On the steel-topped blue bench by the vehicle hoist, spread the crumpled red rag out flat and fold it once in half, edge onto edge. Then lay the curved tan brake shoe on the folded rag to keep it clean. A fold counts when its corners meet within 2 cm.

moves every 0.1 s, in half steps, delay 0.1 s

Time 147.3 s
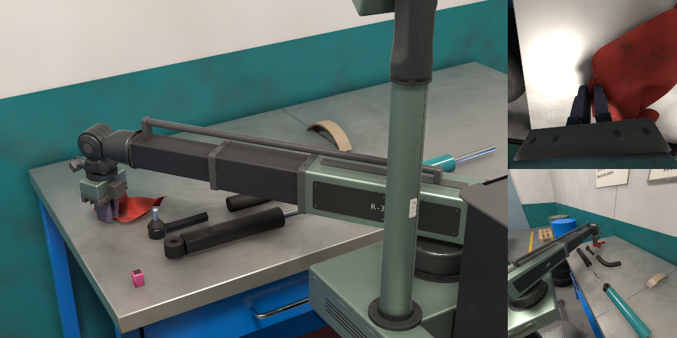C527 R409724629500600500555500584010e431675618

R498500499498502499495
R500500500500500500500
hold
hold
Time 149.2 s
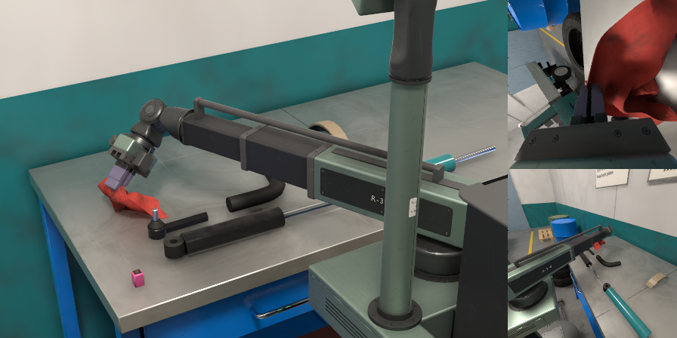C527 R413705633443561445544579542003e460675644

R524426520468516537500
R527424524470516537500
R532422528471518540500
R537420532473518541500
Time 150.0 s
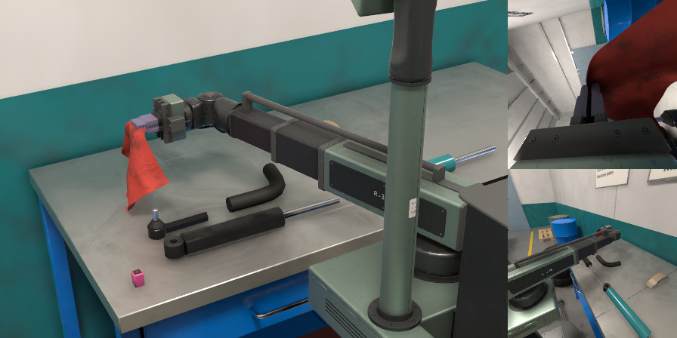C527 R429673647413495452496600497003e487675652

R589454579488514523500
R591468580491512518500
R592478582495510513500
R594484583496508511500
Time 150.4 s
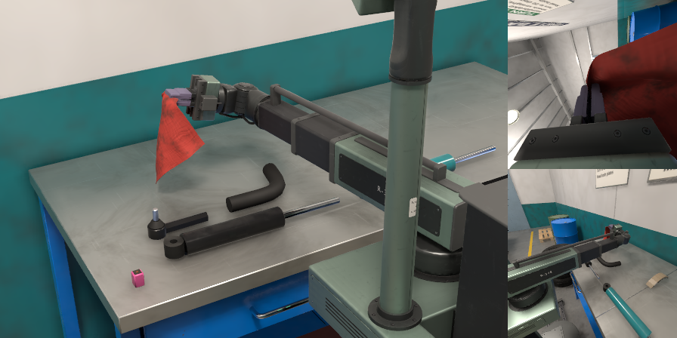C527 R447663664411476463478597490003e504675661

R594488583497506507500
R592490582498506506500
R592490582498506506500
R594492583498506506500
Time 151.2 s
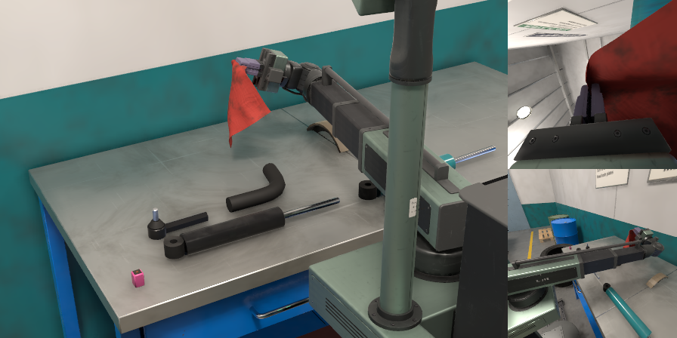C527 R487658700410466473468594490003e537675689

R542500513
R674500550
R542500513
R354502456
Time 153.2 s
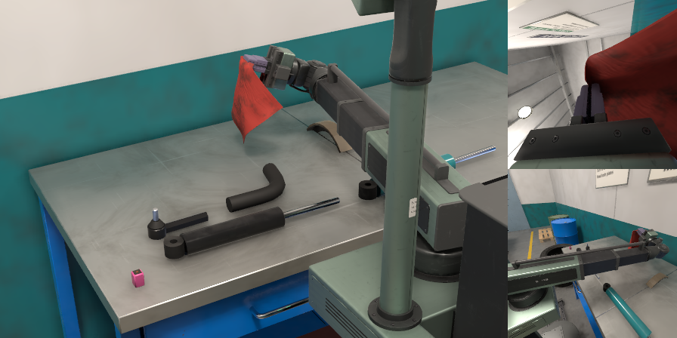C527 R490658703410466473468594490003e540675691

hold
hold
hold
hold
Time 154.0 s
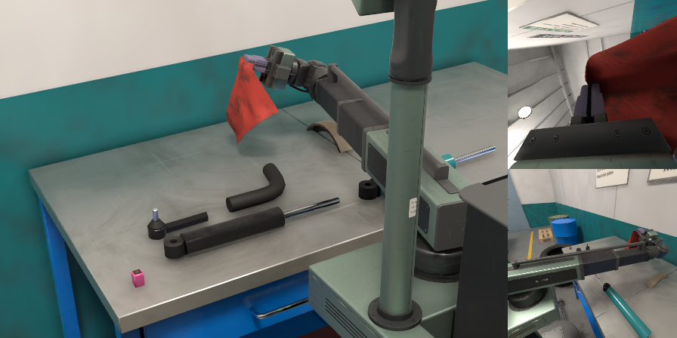C527 R490658703410466473468594489003e540675691

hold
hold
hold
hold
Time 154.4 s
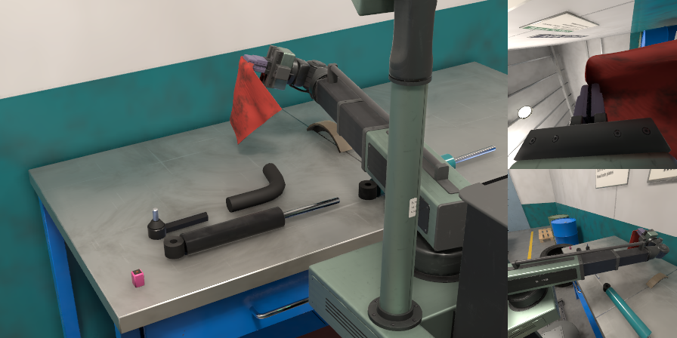C527 R490658702410466473468594489003e540675691

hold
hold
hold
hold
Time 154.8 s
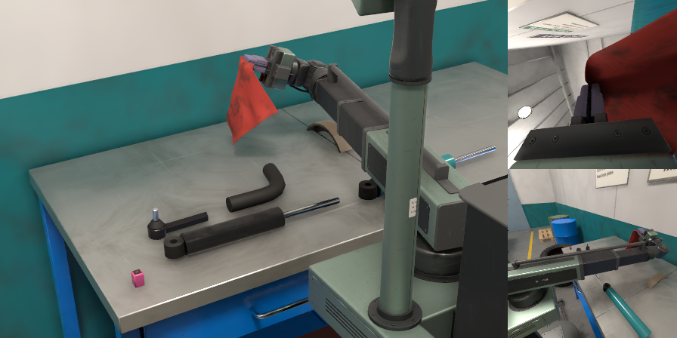C527 R490658703410466473468594489003e540675691

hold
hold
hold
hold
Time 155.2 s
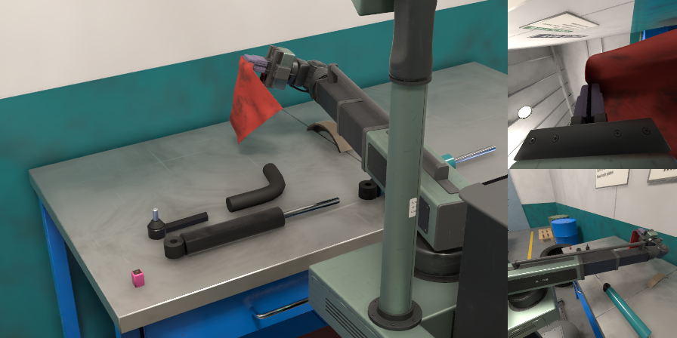C527 R490658703410466473468594489003e540675691

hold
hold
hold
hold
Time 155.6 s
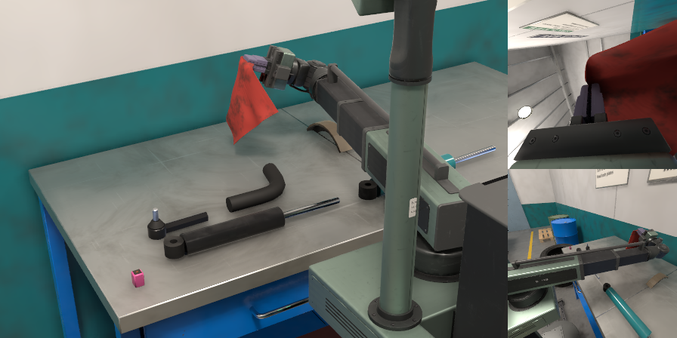C527 R490658702410466473468594490003e540675691

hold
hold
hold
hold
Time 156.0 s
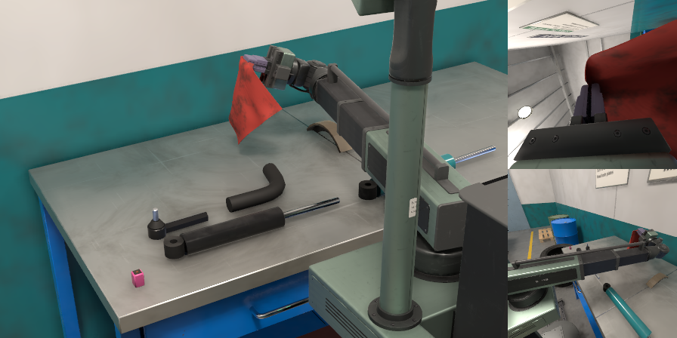C527 R490658703410466473468594489003e540675691

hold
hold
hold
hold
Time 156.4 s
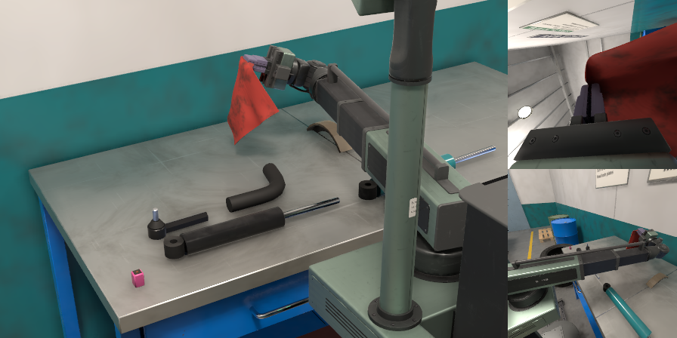C527 R490658703410466473468594490003e540675691

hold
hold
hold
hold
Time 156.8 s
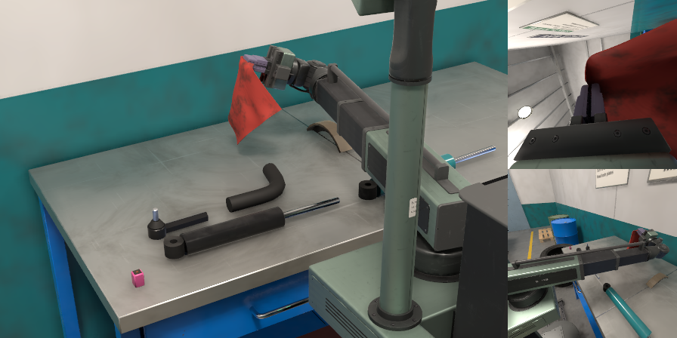C527 R490658703410466473468594490003e540675691

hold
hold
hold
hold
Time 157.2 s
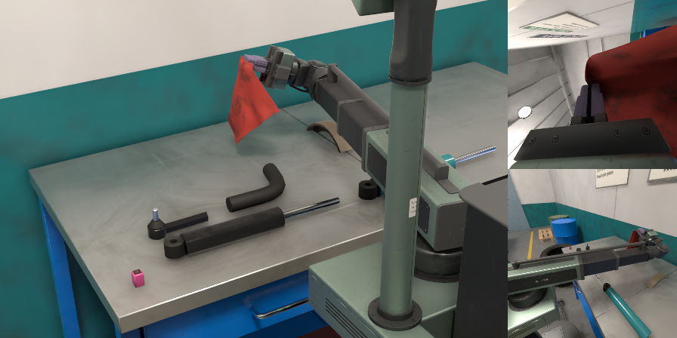C527 R490658703410466473468594490003e540675691

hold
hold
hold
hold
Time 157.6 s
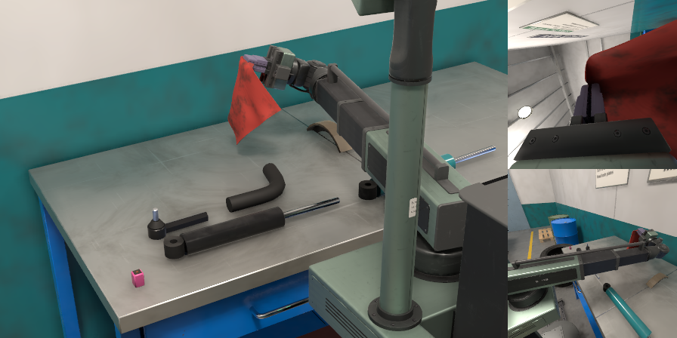C527 R490658702410466473468594490003e540675691

R494504498501500498500
R470524490505500487500
R440548482509500473500
R427560479510500465500
R427562479510500465500
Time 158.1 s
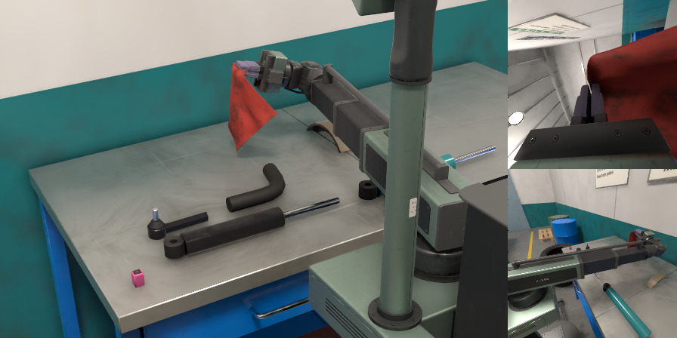C527 R483663700407477472478597493003e535675690

R427562479510502465500
R425564476512500466500
R427564477512500466500
R427562479510500463500
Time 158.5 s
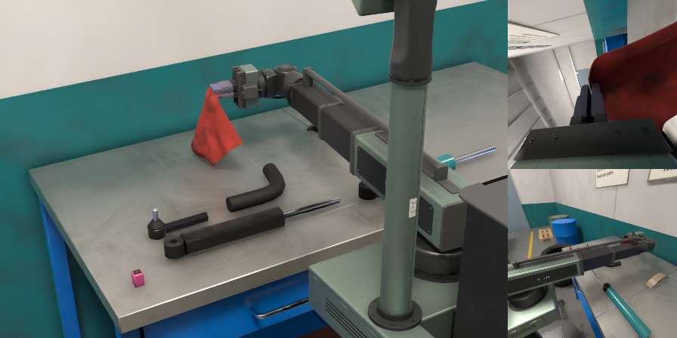C527 R467677695404503471503600501003e522675686

R429560478510500463500
R429560478510500465500
R430560481510500465500
R430560481510500465500
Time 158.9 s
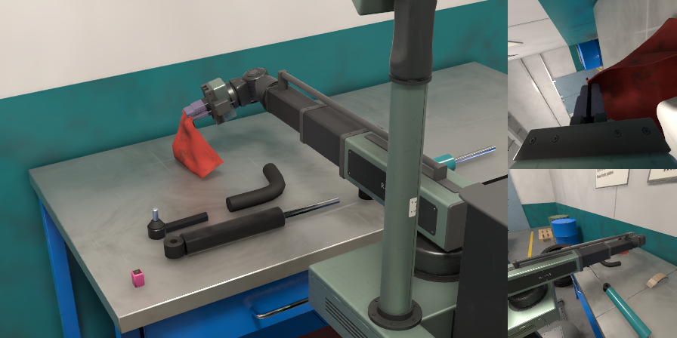C527 R450690690409531472530595509003e506675682

R435556480510500465500
R437554479510500465500
R440550482512500464500
R444548484512500464500
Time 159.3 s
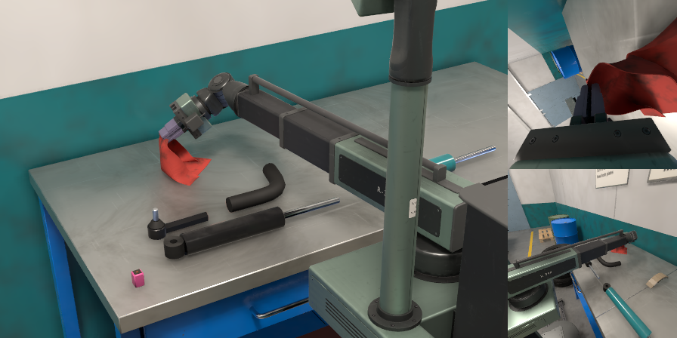C527 R435702686420555475553583515003e488675677

R447546483510500465500
R448544484510500465500
R454540486510500465500
R460536488510500465536
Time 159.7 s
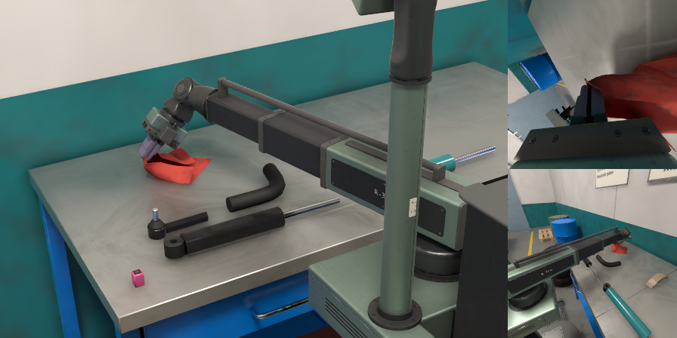C527 R423712682438576481573565522003e470675672

R461534489512500466500
R461528489510500470500
R475514492506500481500
R488504497
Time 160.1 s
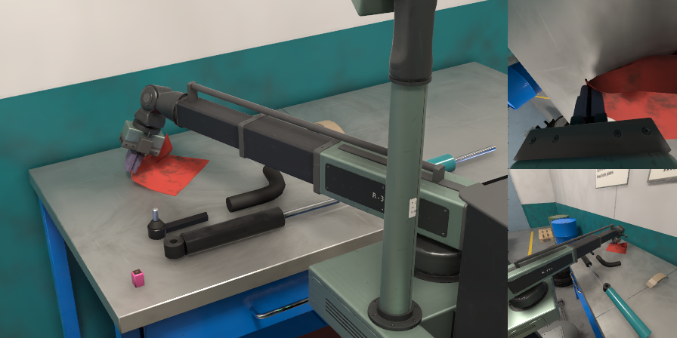C527 R414719679459591488587542526004e452675668

R493498497499500504500
R491496496497500507500
R490492498497500512500
R490486498495500517500
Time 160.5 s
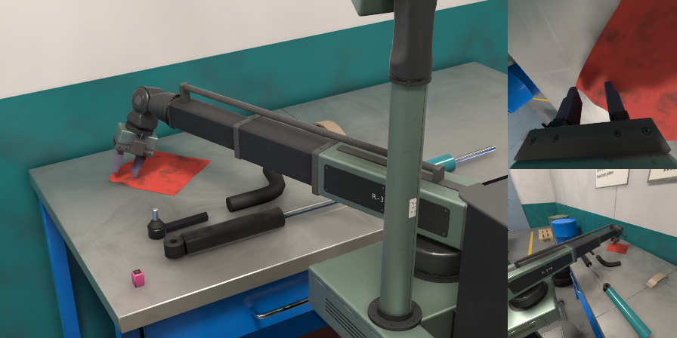C527 R412719679460591487587542526039e450675668

R491476496492500525500
R493468497489500532500
R492464499490500535500
R492464499491500533500
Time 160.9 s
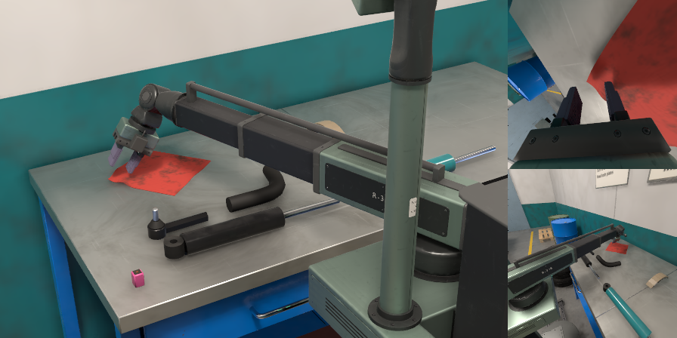C527 R410714678444581483578558523039e455675669

R494476498494500521500
hold
hold
hold
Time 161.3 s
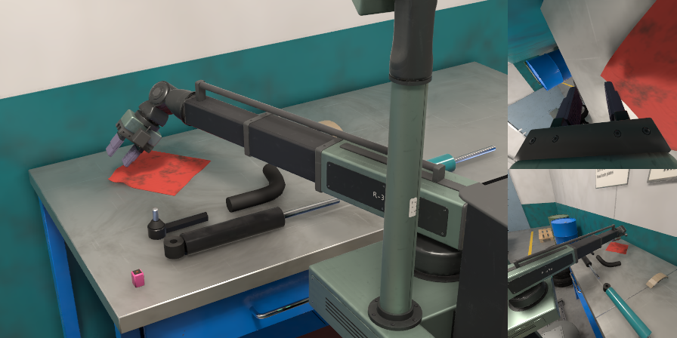C527 R409709678433571479568570520039e459675670

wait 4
R502496501
R502486501e503486499
R500474500e501476498
R500474500e501476498
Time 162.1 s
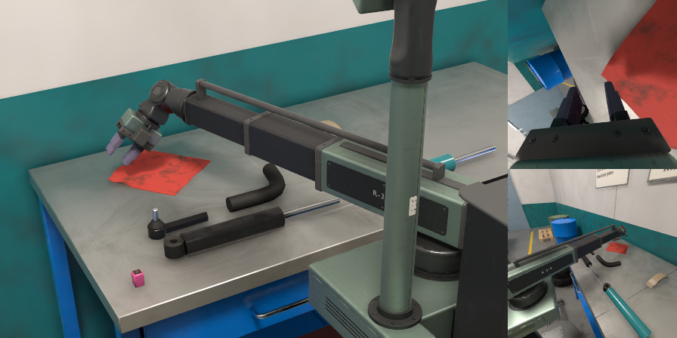C527 R409708678432571479568571520039e459673670

R500486500
hold
hold
hold
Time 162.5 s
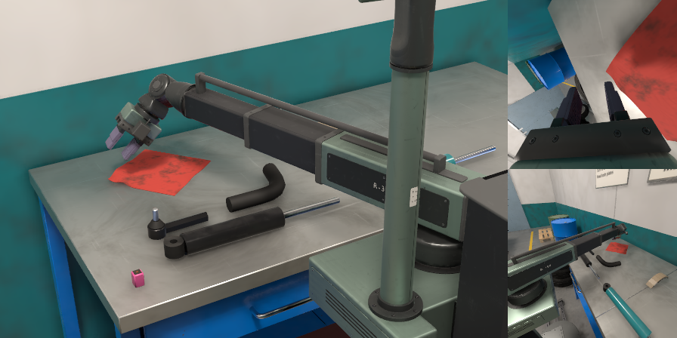C527 R409705678432571479568571520039e459670670

R498508499526474500511
R496518499550448499500
R494522498558438495500
R496522499556436495500
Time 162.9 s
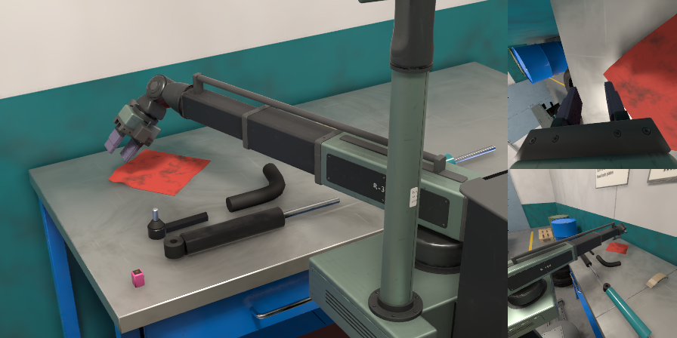C527 R409707678436575480561564546039e457670670

R496522499553434496500
R496522499550432494500
R496520499549430492500
R496516499547428491500
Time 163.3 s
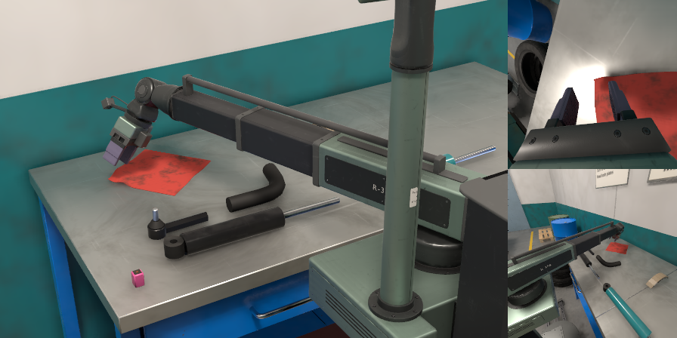C527 R408711677448584484527534590050e451670668

R494516498542426491500
R496516499539424490500
R496514499537424489500
R496512499534424490500
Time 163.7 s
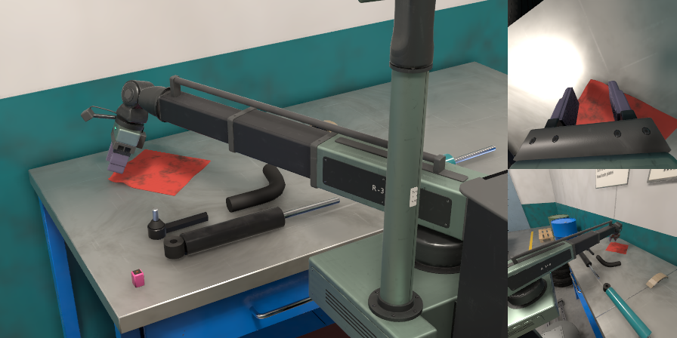C527 R407715677462592488473502596050e444670666

R494512498530422489500
R496510499527420487500
R496508499525420486500
R496506499521418485500
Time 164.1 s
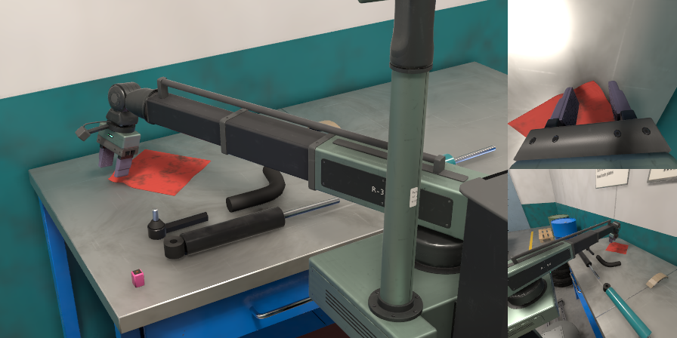C527 R406718677476597492423486562050e437670665

R496504499519418484500
R496504499515418484500
R497502497511418483500
R494502498509422482500
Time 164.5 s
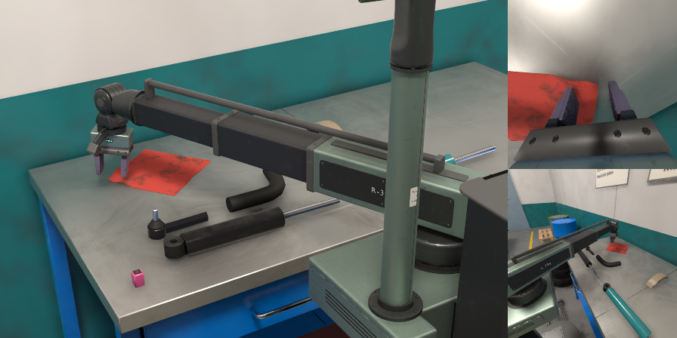C527 R405719676492600497400492503050e429670663

R496500500506452490500
R500500500501484496500
hold
hold
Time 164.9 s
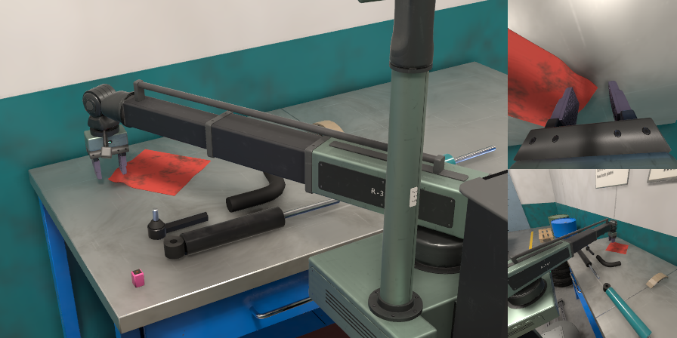C527 R405719676501600500406501466050e424670661

hold
hold
R502500501
R504500501501502503500
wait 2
